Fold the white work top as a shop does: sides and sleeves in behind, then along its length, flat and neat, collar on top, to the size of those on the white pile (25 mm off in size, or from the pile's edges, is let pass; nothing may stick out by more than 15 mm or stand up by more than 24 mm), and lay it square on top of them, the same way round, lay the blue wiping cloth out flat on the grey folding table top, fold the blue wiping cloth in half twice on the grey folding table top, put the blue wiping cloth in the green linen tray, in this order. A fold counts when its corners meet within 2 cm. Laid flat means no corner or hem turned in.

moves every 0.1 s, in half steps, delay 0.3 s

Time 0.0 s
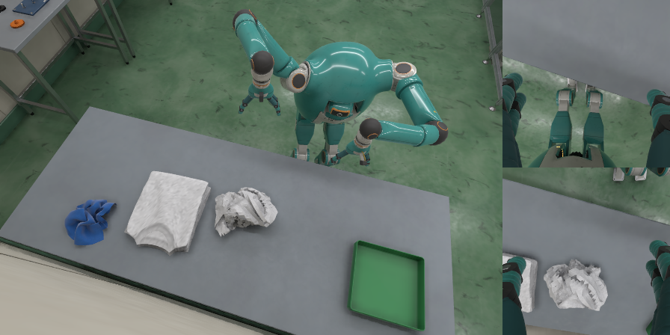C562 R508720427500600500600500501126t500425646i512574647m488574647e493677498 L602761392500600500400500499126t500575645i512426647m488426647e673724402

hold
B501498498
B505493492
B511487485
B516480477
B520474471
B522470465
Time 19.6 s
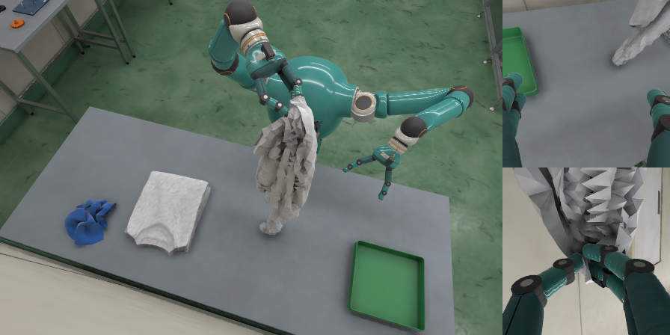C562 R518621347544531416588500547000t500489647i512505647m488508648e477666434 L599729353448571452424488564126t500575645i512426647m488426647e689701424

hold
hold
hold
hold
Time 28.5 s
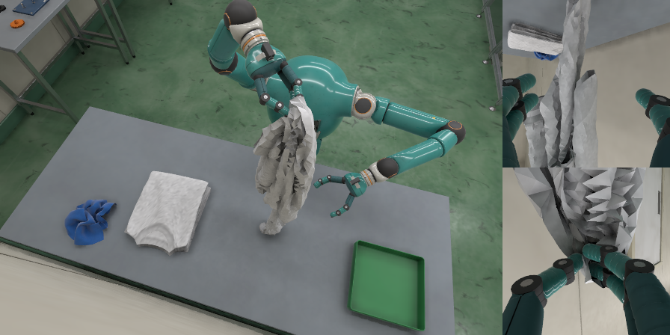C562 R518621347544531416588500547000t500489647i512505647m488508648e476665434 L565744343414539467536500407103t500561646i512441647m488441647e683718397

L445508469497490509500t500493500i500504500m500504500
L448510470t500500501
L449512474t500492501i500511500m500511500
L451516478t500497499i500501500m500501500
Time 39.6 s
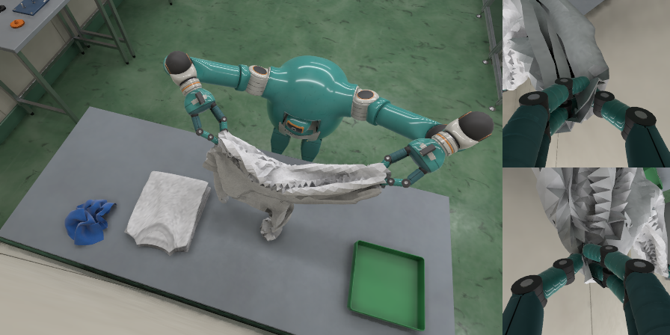C562 R474676365546551427584500554000t500489647i512505647m488508648e433697460 L584668327420550466540500408000t500505646i512496647m488495647e659700380

hold
hold
hold
hold
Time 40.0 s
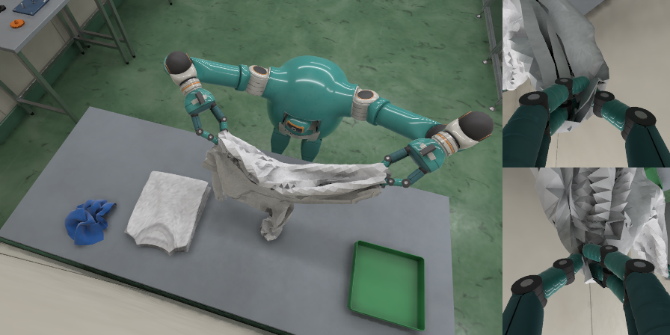C562 R474676365546551427584500554000t500489647i512505647m488508648e433697460 L584668327420550466540500408000t500505646i512496647m488495647e659700380

hold
hold
hold
hold
hold
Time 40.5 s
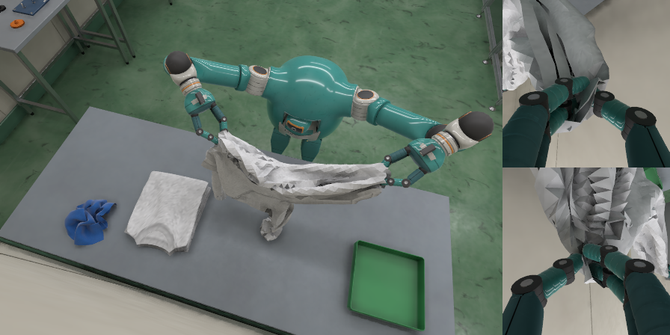C562 R474676365546551427584500554000t500489647i512505647m488508648e433697460 L584668327420550466540500408000t500505646i512496647m488495647e659700380

hold
hold
hold
hold
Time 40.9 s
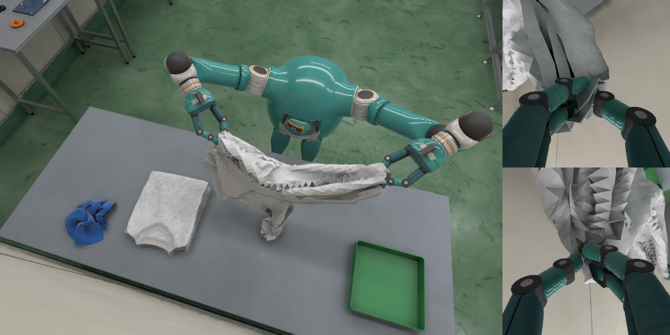C562 R474676365546551427584500554000t500489647i512505647m488508648e433697460 L584668327420550466540500408000t500505646i512496647m488495647e659700380

hold
hold
hold
hold
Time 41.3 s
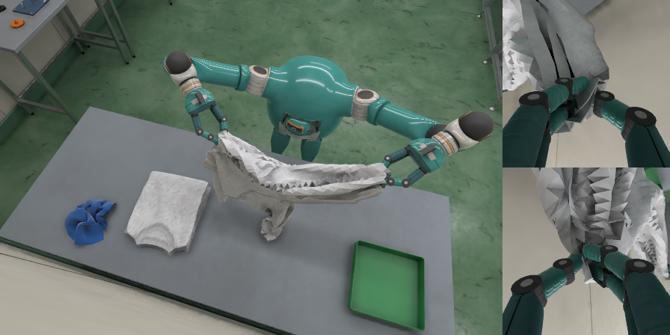C562 R474676365546551427584500554000t500489647i512505647m488508648e433697460 L584668327420550466540500408000t500505646i512496647m488495647e659700380

hold
hold
hold
hold
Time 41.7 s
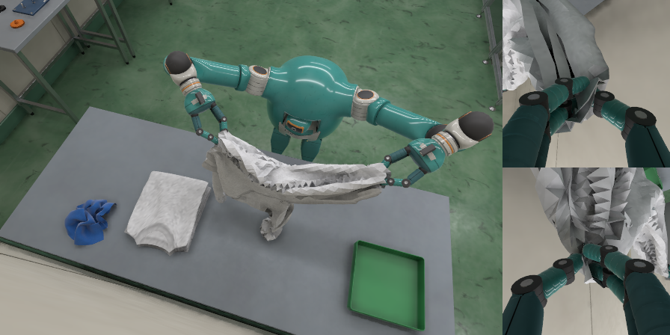C562 R474676365546551427584500554000t500489647i512505647m488508648e433697460 L584668327420550466540500408000t500505646i512496647m488495647e659700380

hold
hold
hold
hold
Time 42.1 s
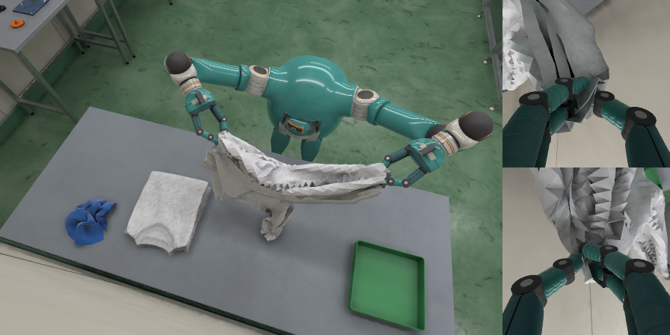C562 R474676365546551427584500554000t500489647i512505647m488508648e433697460 L584668327420550466540500408000t500505646i512496647m488495647e659700380

R506510498500498500500 L489486502
R517524496501496502500 L477470506499500503500
R526538492501494502500 L463452513497500507500
R532548490501492502500e496508505 L455440516497498509500
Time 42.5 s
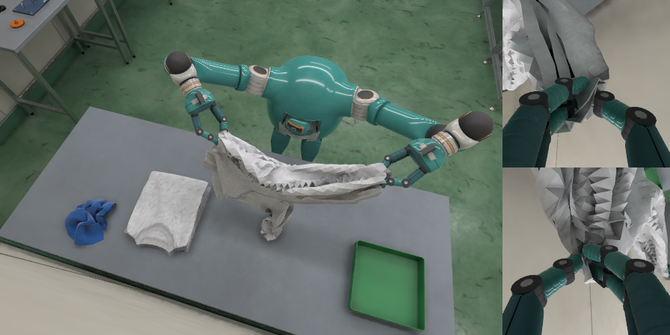C562 R474676365546551427584500554000t500489647i512505647m488508648e433697460 L584668327420550466540500408000t500505646i512496647m488495647e659700380

R537552490503490501500 L451432516497498509500
R535550491501490502500 L451430516496500508500
R535552488501490502500 L451430516494500509500
R535554488501490502500 L451434516495500511500
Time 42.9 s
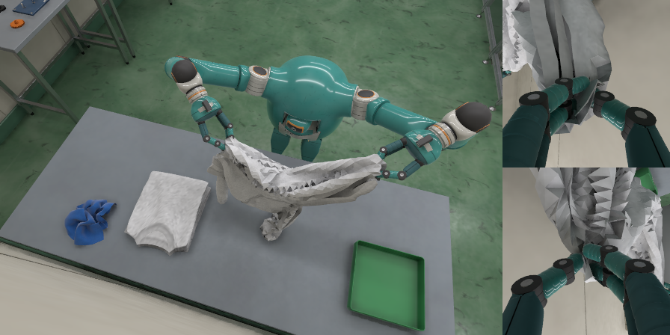C562 R480684363549552430582500557000t500489647i512505647m488508648e432699461 L577659329419546465540500408000t500505646i512496647m488495647e652695378

R532550490504488502500 L451436516497498509500
R527546494504490502500t500531482m500476487 L455440516497498509500
R521538495501494502500t500523487i500485492m500483491 L461448514
R513532498500496500500t500511494i500495496m500493495 L468458510498500504500
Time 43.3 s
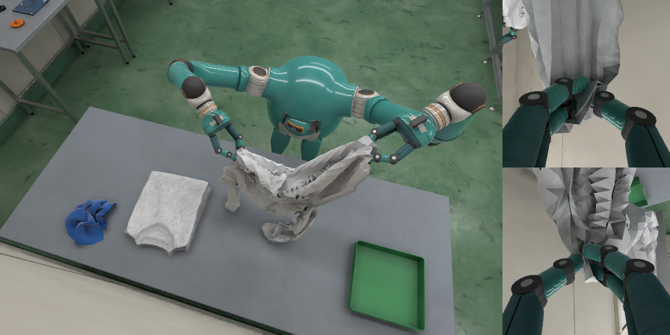C562 R487695361553553434577501563000t500489647i512505647m488508648e431702459 L566644332416540463540500408000t500505646i512496647m488495647e641686378

R507524503t500493498i500511499m500509498 L473468511
R500520507t500500499i500504499m500502499 L477474508
R497516509t500491500i500512500m500510500 L480476506
R495514511t500495500i500506500m500506500 L480478506
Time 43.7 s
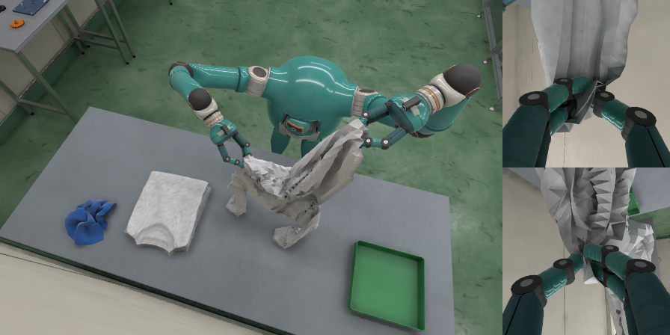C562 R492704360556555438574501568001t500490647i512506647m488508648e431704458 L557633335414536462540500408000t500505646i512496647m488495647e631679381

R495514511t500488500i500512500m500512500 L482480505
R495514511t500496500i500504500m500503500 L483478507
R491516516t500490500i500510500m500509500 L483480507
R484516523t500496500i500504500m500504500 L483484507
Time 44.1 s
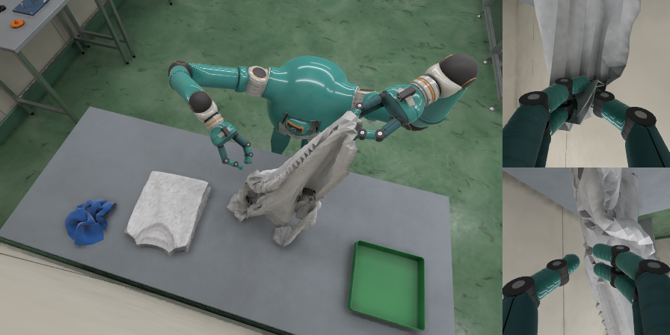C562 R492708362556555438574500568016t500483645i512516646m488516646e430705460 L552628336414536462540500408000t500505646i512496647m488495647e625674384

R474514537t500489500i500512500m500512500 L483486507
R464512551t500496500i500504500m500504500 L484488506
R455512562t500490500i500510500m500510500 L487490506
R448512566t500496500i500504500m500504500 L489492505
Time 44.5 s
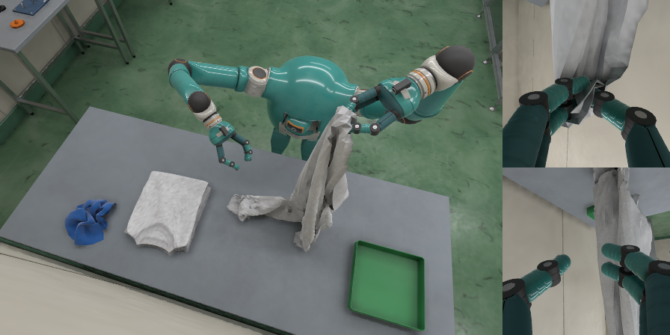C562 R490711365556555438574500568034t500474645i512525646m488525647e429706465 L548624338414535462540500408000t500505646i512496647m488495647e619670387

R447512567t500489500i500511500m500511500 L488492503
R452512564t500497500i500504500m500504500 L488492503
R461510553t500490500i500510500m500510500 L491492504
R471508539t500484500i500516500m500516500 L494494502
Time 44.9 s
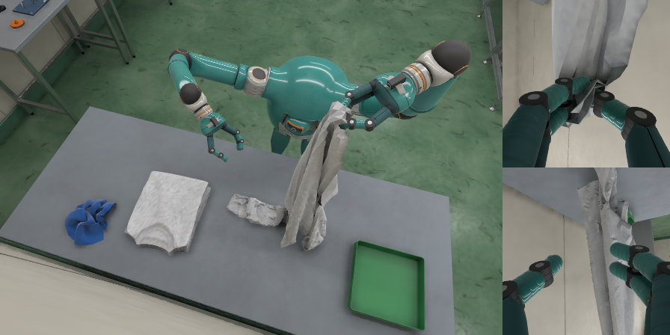C562 R480714377556555438574500567052t500465646i512534646m488534647e428707482 L545622339414535462540500408000t500505646i512496647m488495647e615667389

R486504522t500478500i500523500m500523500
Rt500474499i500524500m500521500
Rt500480499i500517500m500517500
Rt500488500i500511500m500512500
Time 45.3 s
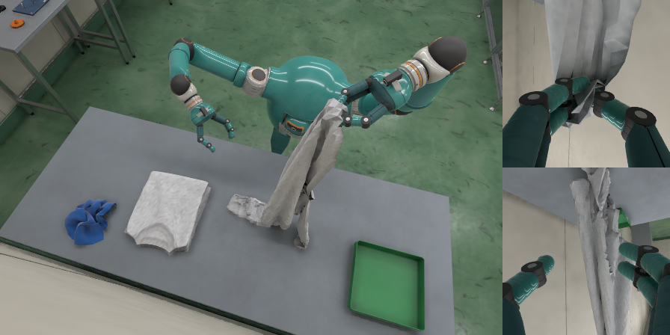C562 R471716389556555438574500568075t500453646i512545647m488545647e431706496 L543621339414535462540500409000t500505646i512496647m488495647e612666392

R500500500i500507499m500508499
Rt500498500i500504500
hold
Rm500501500
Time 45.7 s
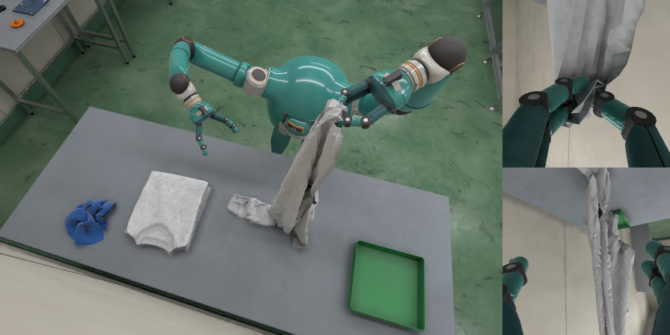C562 R471716390556555438574500568126t500427645i512570647m488570647e431706497 L543621339414535462540500409000t500505646i512496647m488495647e612666392

hold
hold
hold
hold
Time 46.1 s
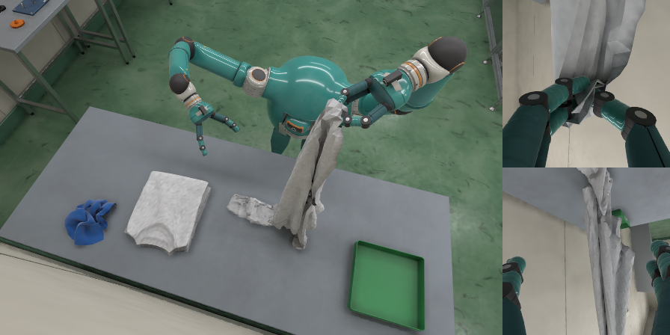C562 R471716390556555438574500568126t500425645i512575647m488574646e431706497 L543621339414535462540500409000t500505646i512496647m488495647e612666392

hold
hold
hold
hold
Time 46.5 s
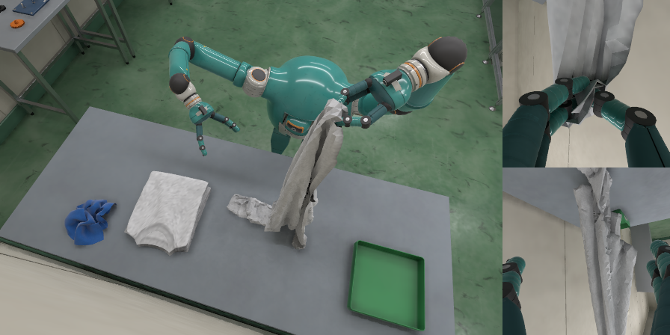C562 R471716390556555438574500568126t500424645i512574647m488574647e431706497 L543621339414535462540500409000t500505646i512496647m488495647e612666392

hold
hold
hold
hold
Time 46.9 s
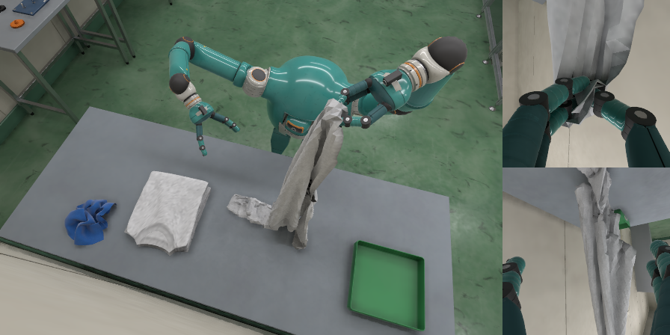C562 R471716390556555438574500568126t500424645i512574647m488574647e431706497 L543621339414535462540500409000t500505646i512496647m488495647e612666392

hold
hold
hold
hold
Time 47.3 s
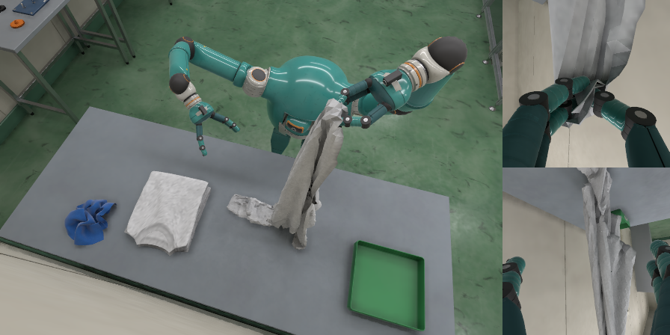C562 R471716390556555438574500568126t500424645i512574647m488574647e431706497 L543621339414535462540500409000t500505646i512496647m488495647e612666392

hold
hold
hold
hold
